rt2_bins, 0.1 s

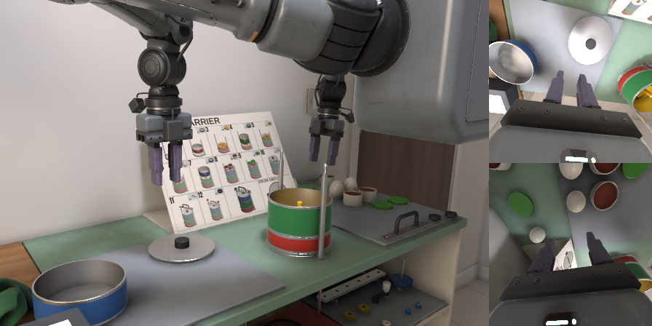R 498 -257 132, -1 13 -99, -100 0 1, 60. L 368 324 195, 0 0 -100, -1 -100 0, 28. Base. Camera -370 693 414, 78 -59 -23, -60 -80 1

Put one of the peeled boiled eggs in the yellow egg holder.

0 142 127 122 129 128 128 93 128 128 128 128 128 128 180 128 128 128
